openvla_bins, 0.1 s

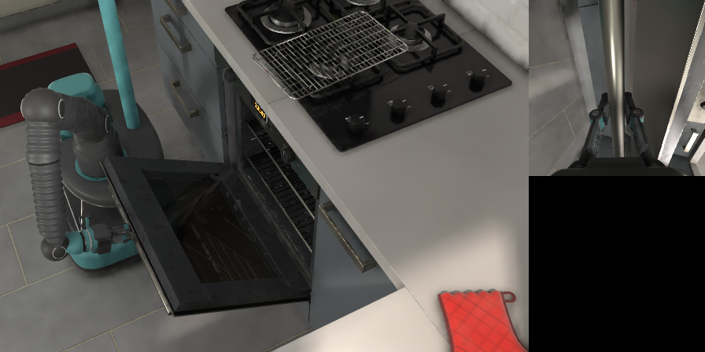R -373 161 1945, 85 -14 50, 25 -73 -64, 20. Camera 2032, -1 -65 -76

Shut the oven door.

132 122 123 127 126 129 41
